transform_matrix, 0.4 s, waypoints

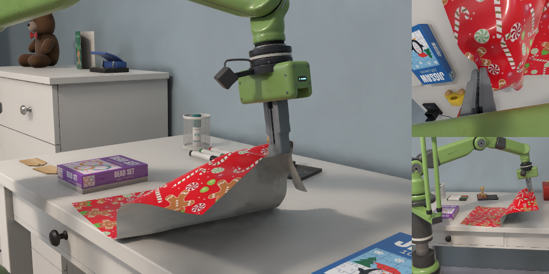R 602 -147 135, 12 -13 -98, -68 71 -18, 1. Camera 549 -886 306, -8 98 -19, 100 8 0
matrix: -0.722 -0.681 0.121 0.602 -0.692 0.709 -0.134 -0.147 0.005 -0.180 -0.984 0.135; gripper: 0.001

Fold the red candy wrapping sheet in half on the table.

matrix: -0.722 -0.649 0.241 0.629 -0.692 0.676 -0.254 -0.179 0.002 -0.350 -0.937 0.081; gripper: 0.000
